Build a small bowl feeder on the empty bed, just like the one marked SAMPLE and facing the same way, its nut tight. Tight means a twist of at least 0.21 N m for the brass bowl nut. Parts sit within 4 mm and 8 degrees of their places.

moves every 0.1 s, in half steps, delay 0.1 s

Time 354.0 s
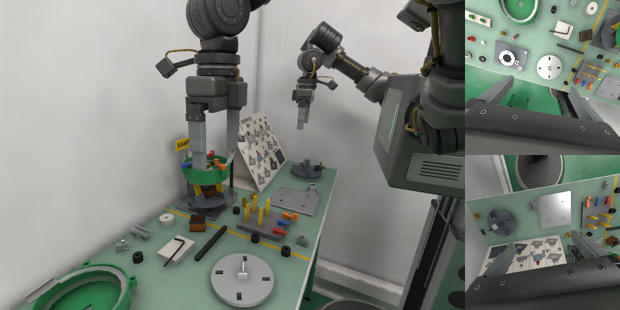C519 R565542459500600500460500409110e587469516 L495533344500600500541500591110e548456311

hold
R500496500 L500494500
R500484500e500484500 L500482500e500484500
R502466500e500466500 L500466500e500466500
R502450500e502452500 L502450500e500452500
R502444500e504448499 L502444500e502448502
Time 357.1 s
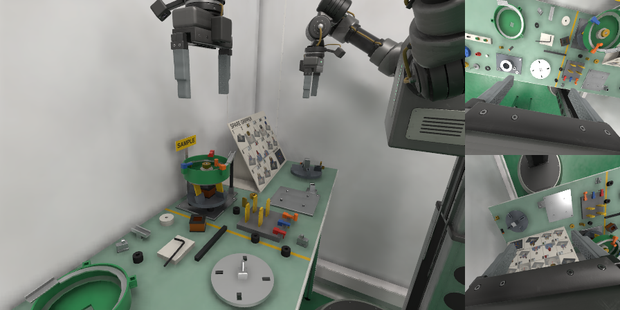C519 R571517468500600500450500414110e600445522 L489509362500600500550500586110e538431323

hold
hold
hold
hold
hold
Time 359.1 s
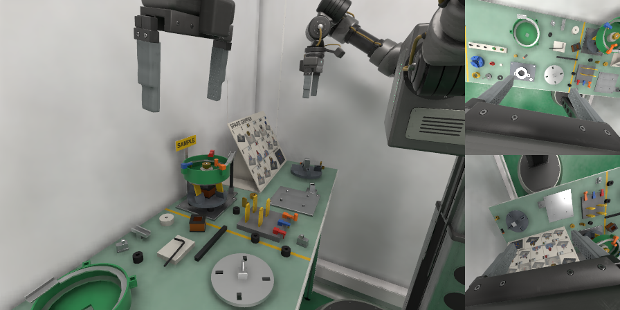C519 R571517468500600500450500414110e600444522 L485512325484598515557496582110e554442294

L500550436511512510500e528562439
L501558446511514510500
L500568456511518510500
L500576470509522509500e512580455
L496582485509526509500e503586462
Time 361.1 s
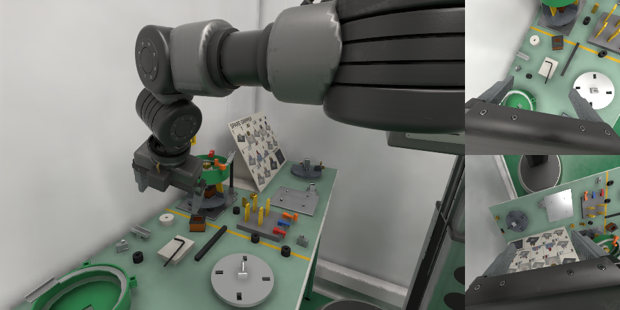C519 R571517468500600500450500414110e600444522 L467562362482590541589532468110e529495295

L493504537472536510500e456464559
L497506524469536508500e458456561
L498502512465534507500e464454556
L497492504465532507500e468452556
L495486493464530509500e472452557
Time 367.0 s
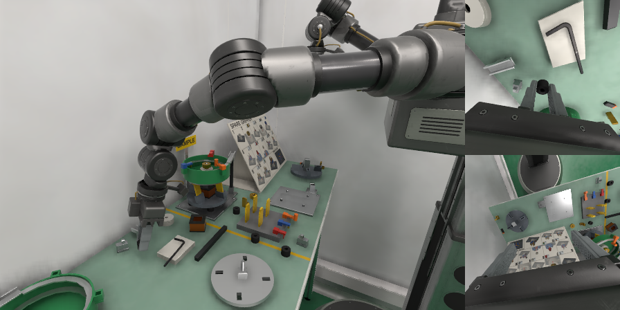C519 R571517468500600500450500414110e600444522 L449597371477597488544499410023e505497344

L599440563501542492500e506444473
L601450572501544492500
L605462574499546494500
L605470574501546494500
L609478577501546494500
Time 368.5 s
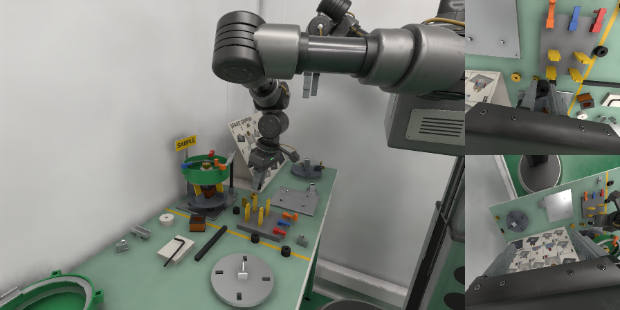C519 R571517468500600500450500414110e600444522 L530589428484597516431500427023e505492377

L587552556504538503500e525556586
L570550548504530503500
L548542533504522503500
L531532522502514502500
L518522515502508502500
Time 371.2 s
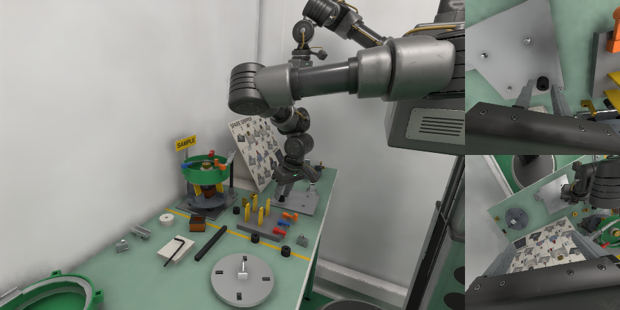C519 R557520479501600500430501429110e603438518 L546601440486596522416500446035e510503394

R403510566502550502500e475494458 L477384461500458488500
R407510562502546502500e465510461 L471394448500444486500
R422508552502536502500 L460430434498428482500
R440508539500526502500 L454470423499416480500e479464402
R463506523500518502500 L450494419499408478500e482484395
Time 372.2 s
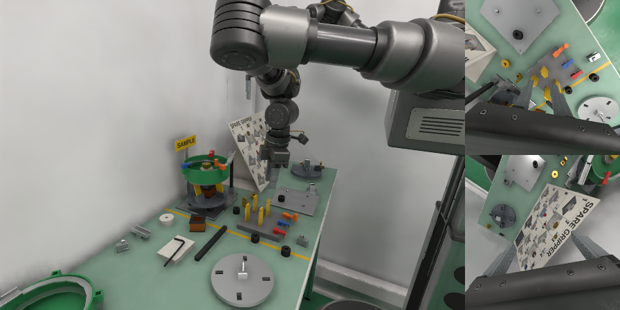C519 R532522496500600500406500466110e594442508 L528578407495599509526510404035e505483351

L460526422493412491500e508512426
L463550429493418491500
L471574444493436493500
L479584459495454495500
L485578474496470499500
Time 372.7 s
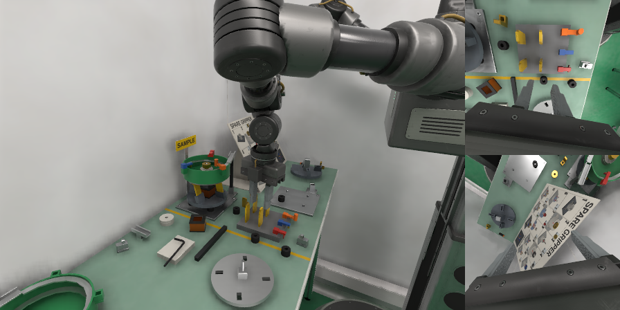C519 R531522496500600500406500466110e594442508 L519591389500600501582501443035e506492338

L490558485498482500500
L495536491500490500500
L499522494500494500500
L501510496
hold
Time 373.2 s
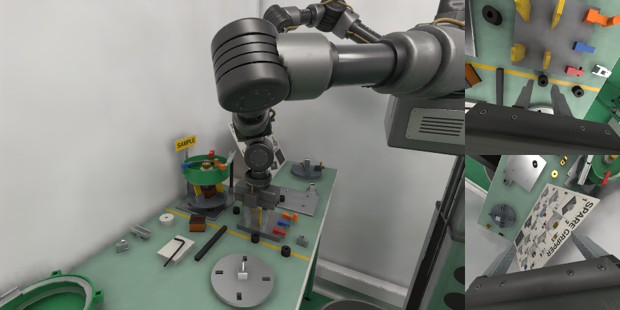C519 R532522496500600500406500466110e594442508 L518601386500600500588500452035e507498336

hold
hold
L500516500500498500505
L500534500e499518508
L500542500e499522510
L500534500
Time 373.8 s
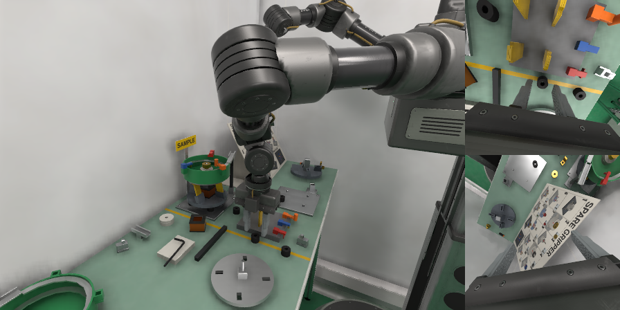C519 R532522496500600500406500466110e593442508 L518605386500600500588500453040e506501338

L500522500
L500514500
hold
hold
hold
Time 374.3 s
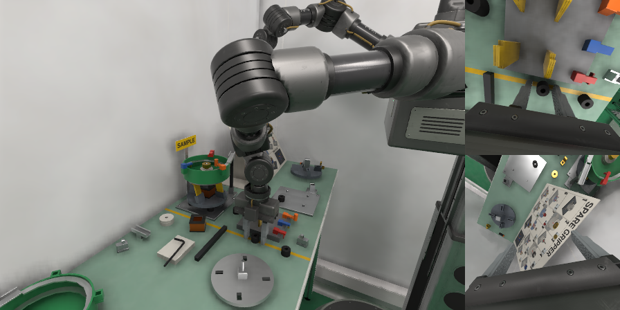C519 R531522496500600500406500466110e593442508 L518609386500600500588500453040e507503338

L500500500500500500460
hold
hold
L500498500
hold
hold
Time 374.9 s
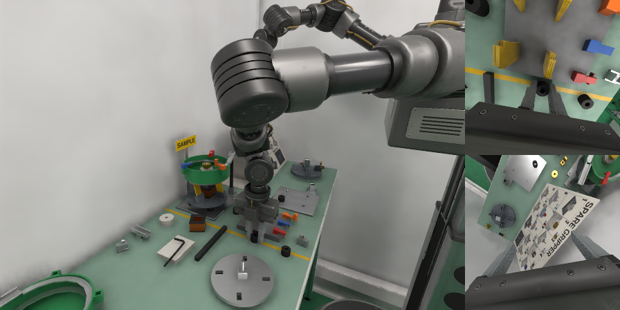C519 R531522496500600500406500466110e594442508 L518609386500600500588500453023e507503338

L500496502
L500474502
L501444506500502500500
L503412521500504500500
L507394537500508500500e494428527
L509386558500512500500e493418550
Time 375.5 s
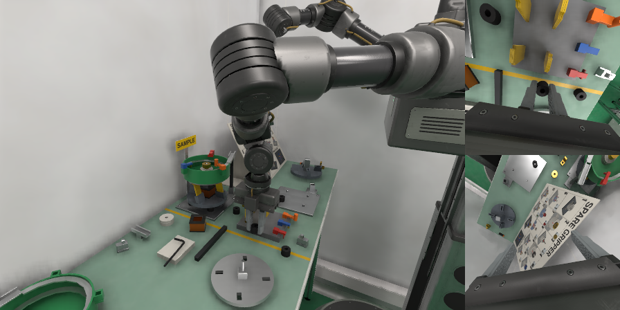C519 R531522496500600500406500466110e593442508 L518597389500600501587500451023e506494339

L512396574498514500500
L521432598498518500500
L531470617498522500500
L542496625500524500500
L548502621500526500500e512498639
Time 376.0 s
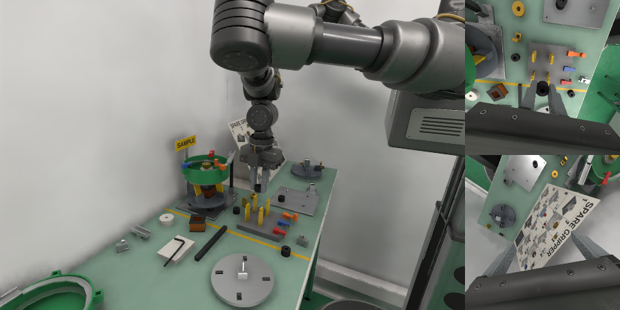C519 R531522496500600500406500466110e594442508 L524580414500600499578500437023e504483364

L559500617502526500500
L566498610502524500500
L577500605502522500500
L581506602500522500500
L581528589500522500500e546520611
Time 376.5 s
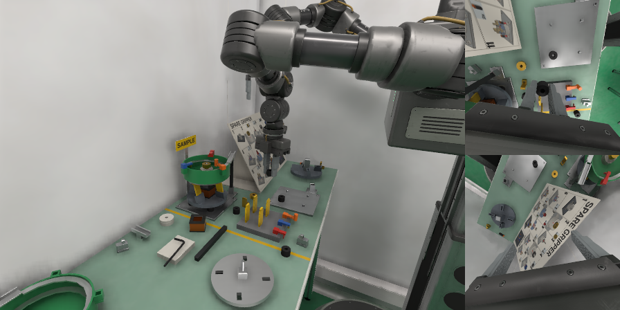C519 R532522496500600500406500466110e593442508 L540580442499600500564500423023e511484396

L577554575500520500500
L561578557502514500500
L547586541502510500500
L529576526502506500500
L520556515500504500500
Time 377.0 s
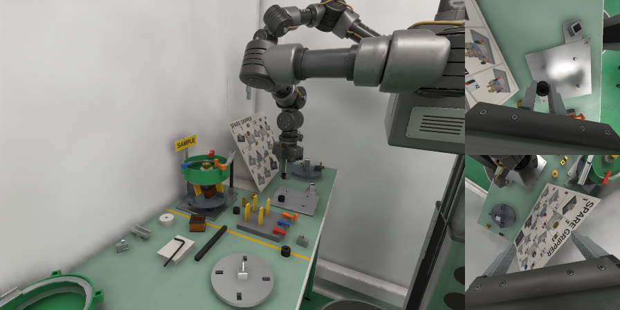C519 R532522496500600500406500466110e593441508 L553596455500600500554500416023e521498414

L511536508500502500500
L507522505
L504510503
L502504500
hold
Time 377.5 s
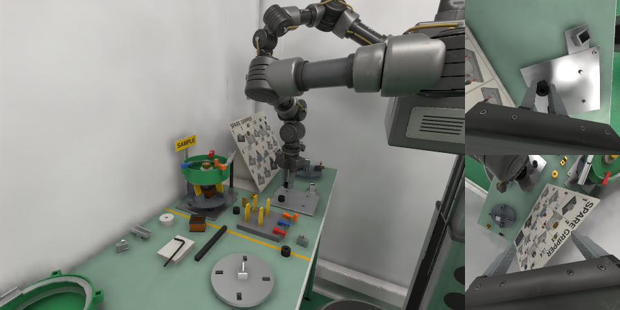C519 R532522496500600500406500466110e593441508 L556603457500600500553500415023e523503416

hold
L502508498500502500500
L502516498
L502522498
L500518500
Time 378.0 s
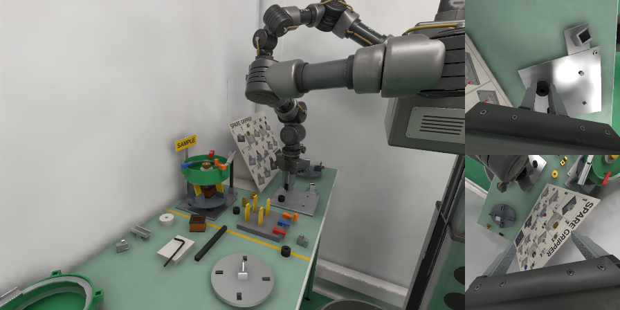C519 R532522496500600500406500466110e593441508 L556606457500600500552500415023e523505416

L500516500
L500516500
hold
hold
L500504500500500500515
L500504500500500500512
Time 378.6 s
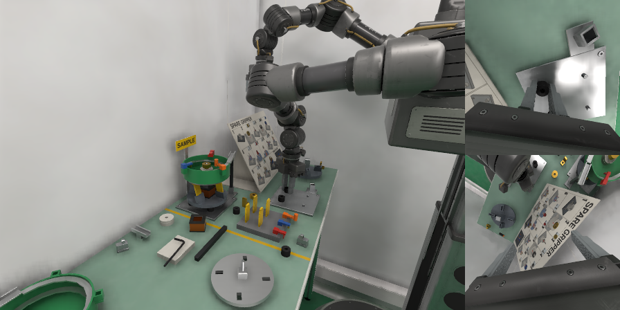C519 R532522496500600500406500466110e593441508 L556608457500600500552500415023e524507417

hold
hold
L498496500
L499474496e492472497
L496450485500498500500
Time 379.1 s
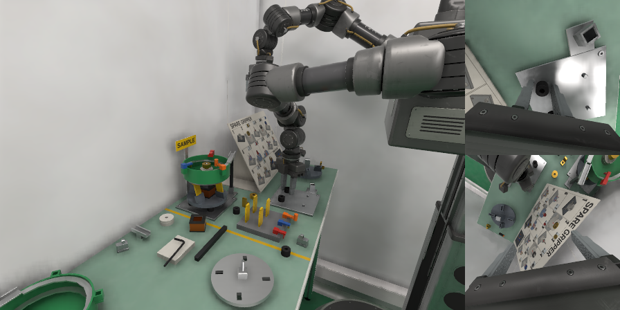C519 R531523496500600500406500466110e593442508 L556605456500600500552500415035e523505416

L487442448500490500500
L478450408500484500500
L471464381500478498500
L467472371500476498500e443476394
L465480368500476500500e452480391
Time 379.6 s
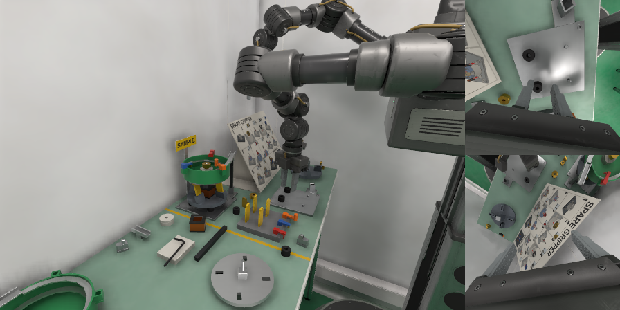C519 R531522496500600500406500466110e594442508 L551595435500600501563500423035e512497399

L467488371500478500500e455484383
L467496369498476500500
L465502368498476500500
L465508368498476500500
L463514366498476500500
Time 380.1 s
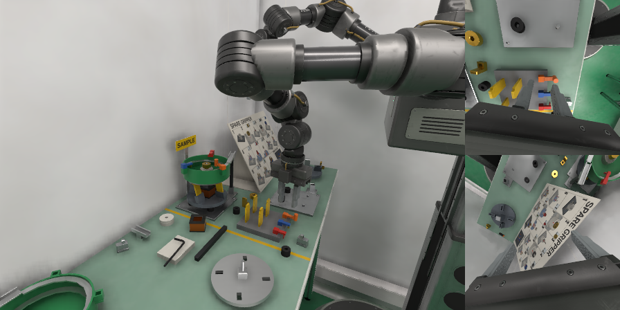C519 R531522496500600500406500466110e594442508 L542595399500600500579500439035e504496366

L468518373500478500500
L473520383500480500500
L482520407500484500500
L487520432498488500500e523520402
L491516459498492500500e518520438
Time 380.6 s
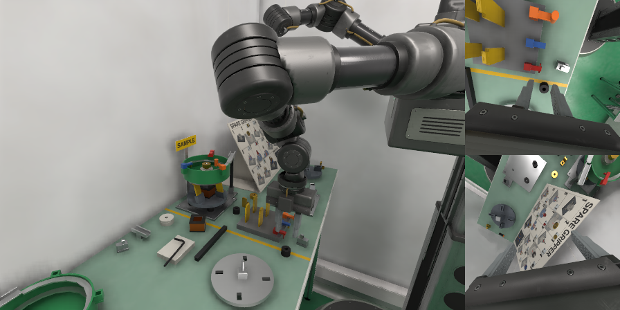C519 R532522496500600500406500466110e594442508 L537599375500600500587500451035e508500331

L493512477
L495506491500498502500
hold
hold
hold
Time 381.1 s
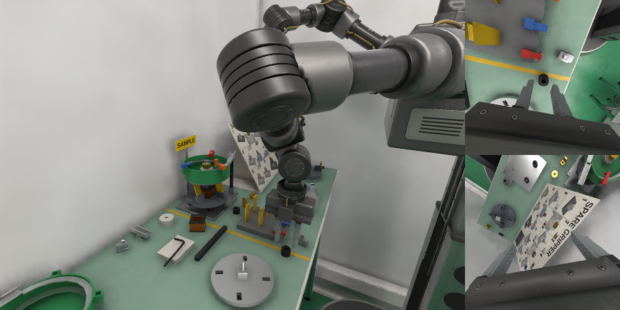C519 R531522496500600500406500466110e594442508 L536601373500600500588500452035e510502326

L502516502500500498505
L504530503500498498500
L504538503
L502532502
L502524500
L502516500
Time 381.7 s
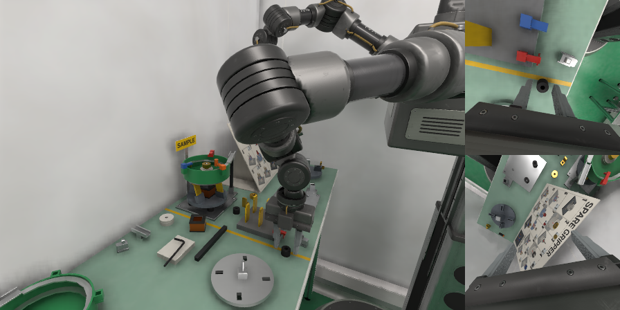C519 R531522496500600500406500466110e594442508 L537608374500600500588500453040e510508327

L502508500
hold
hold
L500500500500500500460
hold
hold
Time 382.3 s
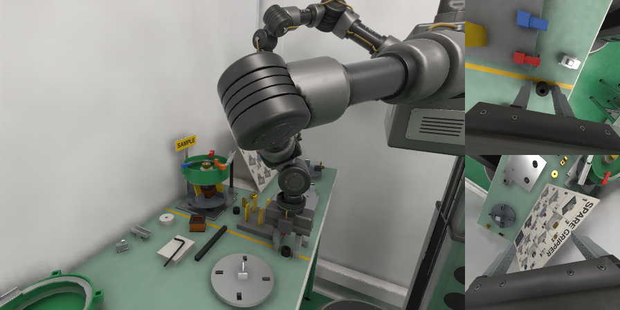C519 R531522496500600500406500466110e594442508 L537609374501600500588500453029e510509327

hold
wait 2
L500496500
L502474502
L507450509500504500500
L520432535500510500500
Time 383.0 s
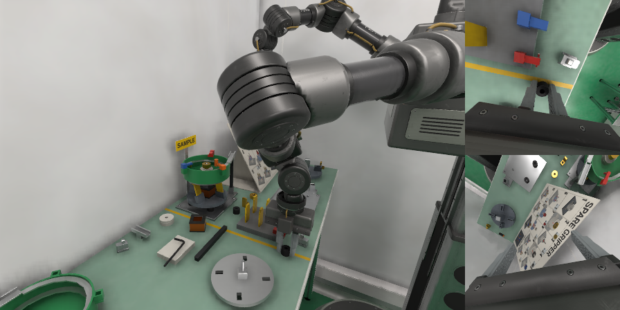C519 R531522496500600500406500466110e594442508 L537604374500600500588500452023e510506328

L534434565500518500500e470458605
L546452595500524500500e467470655
L552476610498528500500e480486683
L559492619498530500500e495502691
L559496621500532500500e514504681
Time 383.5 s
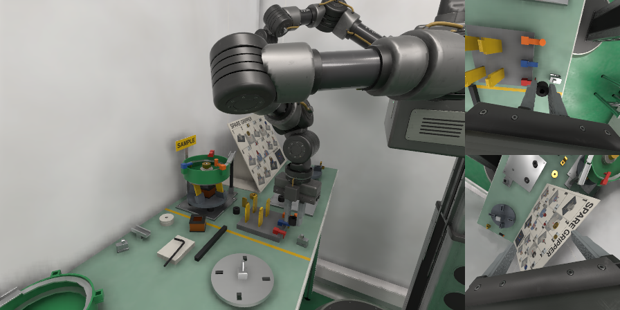C519 R531522496500600500406500466110e594441508 L548594397500600500576500435023e504500363

L559502617500530500500e529508665
L557502615502530500500e537504646
L555512606502528500500
L546520591502526500500
L534530565500518500500
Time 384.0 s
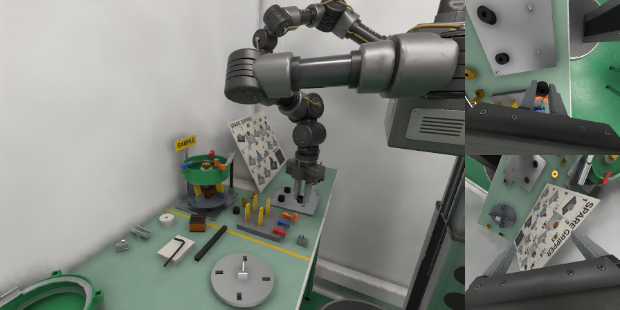C519 R532522496500600500406500466110e594442508 L561597424500600500558500419023e512503398

L523530541500512500500
L513526524502508500500
L510516513
L505508507
hold
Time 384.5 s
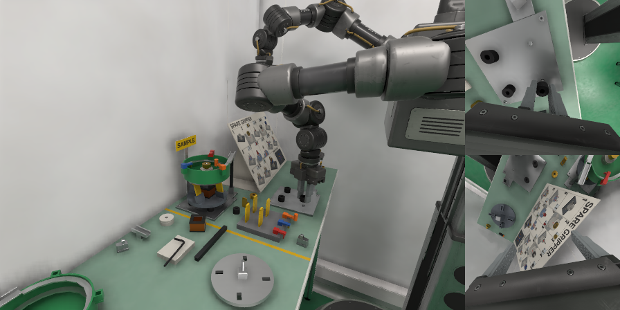C519 R531522496500600500406500466110e594442508 L564602430500600500553500415023e516508405

hold
hold
hold
L500508498
L502516498498500500500
L502520498
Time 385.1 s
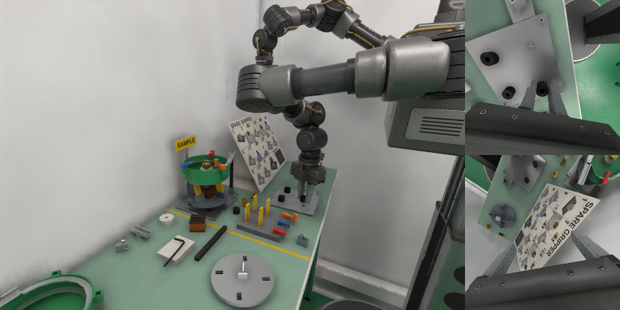C519 R531522496500600500406500466110e594442508 L565604430500600500553500415023e516509404

L502520498
L500518498
L500514498
L500508498
hold
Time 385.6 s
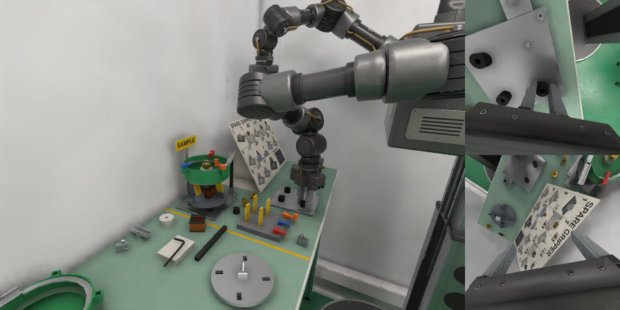C519 R531522496500600500406500466110e594442508 L565607430500600500553500415023e517513404

hold
L500504500500500500514
L500504500500502500512
hold
L500500498500500500500
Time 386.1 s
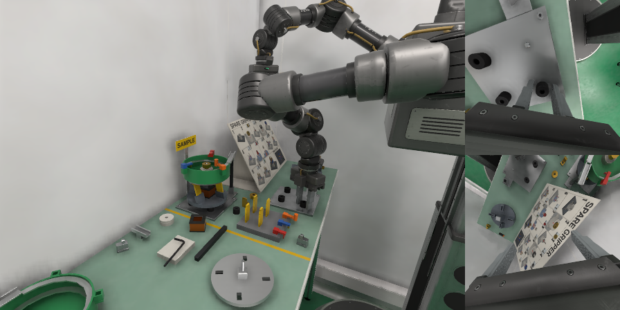C519 R531523496500600500406500466110e594442508 L565608430500600500552500415035e517513404

L500484500
L498460500500498500500
L491428493502492500500e490426501
L480400481502480502500e484382496
Re498500500 L468384470503466504500e483362480
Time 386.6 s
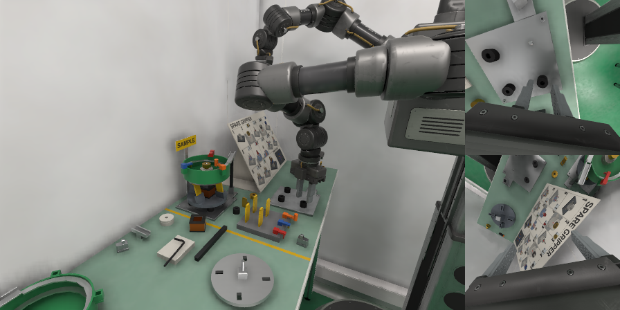C519 R531522496500600500406500466110e594442508 L562592428499600501560502420035e515500404

L459382460503454506500e481368457
L446408450507438507500e479402433
L429448442511422510500e471440413
L417480441515408510500
L412496450517406508500
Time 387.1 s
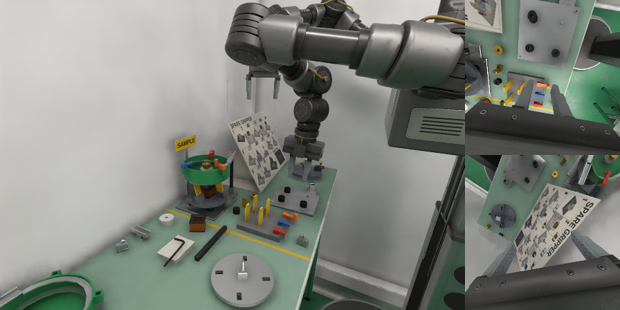C519 R532522496500600500406500466110e594442508 L548577416490599506592511462035e509479387

L411500468519408507500
L407500484523406507500
L405500500526408505500
L403500515527408506500e492502440
L406512528528412504500e493520459
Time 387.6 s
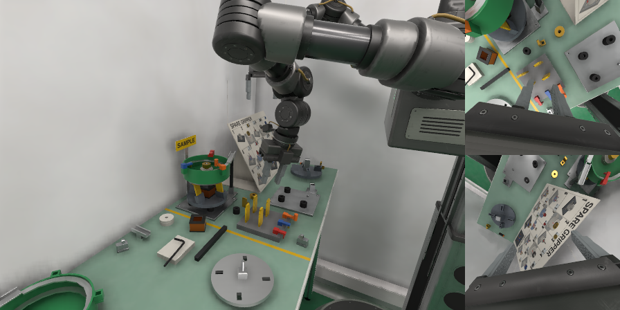C519 R532522496500600500406500466110e594442508 L525577413478597513589515542035e505480366

L408532538528418502500e493542475
L422560538526432501500
L437582534522446501500
L461586523516464500500
L476574515510478501500
